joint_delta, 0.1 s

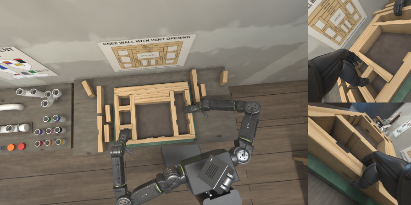R joints 85 47 -118 108 94 -27 -27, 429 -99 70, -2 0 -100, 19 98 0, 50, tips 13 8 104, 17 71 106, 3 71 106, -10 71 102, -23 71 91. L joints 111 107 -106 119 98 -61 -19, 383 422 249, 0 -1 -100, -88 48 0, 48, tips 13 -9 104, 18 -70 105, 3 -69 105, -10 -70 102, -23 -72 92. Torso joints 738. Base. Camera 322 238 1460, 19 -6 -98, -29 -96 0

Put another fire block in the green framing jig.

R502501500502500499502499t500501500i500499500m500499500r500499500l500501500 L500500500500500500500501t500500500i500500500m500499500r500499500 B500500500
